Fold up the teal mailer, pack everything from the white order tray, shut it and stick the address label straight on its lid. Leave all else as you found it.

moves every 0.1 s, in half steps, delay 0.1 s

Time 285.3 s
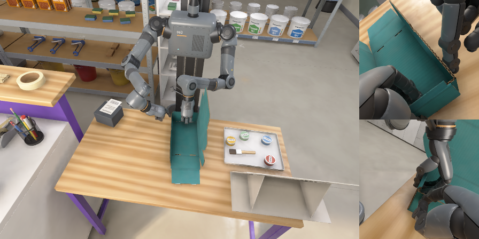C548 R479723461500597525600501498000t535577595i529610621m506540565r487538559e435684531 L516730467501594533499467594006t516463622i525441624m506440622r486440620e583708526

hold
R500498500i501511494
Ri501507496
Ri501506497
Ri501504498 Lt506480492i500510496m500506498
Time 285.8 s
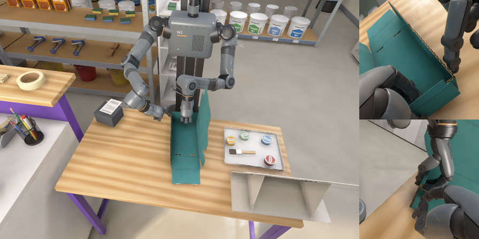C548 R477723461499597525600501498000t535577595i530616617m506540565r487538559e434684531 L515730467501594533499467594006t516463622i525441624m506440622r486440620e583708526

L497504501t502493498i500503499m500502499r500501500
Ri500503499 L497506501t500501500i500499500m500499500r500499500
L497508501t500501500i500499500m500499500r500498500
L497508501t500501500i500499500m500498500r500497500
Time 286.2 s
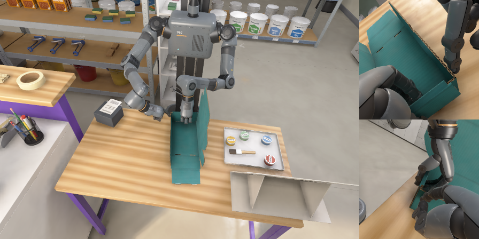C548 R477723461499597525600501498000t535577595i530615618m506540565r487538559e434684531 L515731467501594533499467594010t516466623i525439624m506439622r486440620e583708526

Ri500503499 L498508499t500501499i500498500m500497500r500497500
Lt501506500i501495500m500493501r499494500
Ri500501499 L498504499t501514500i501487500m500487501r499489501
Ri500499500 L498504499t502522500i502480500m500483501r499488501
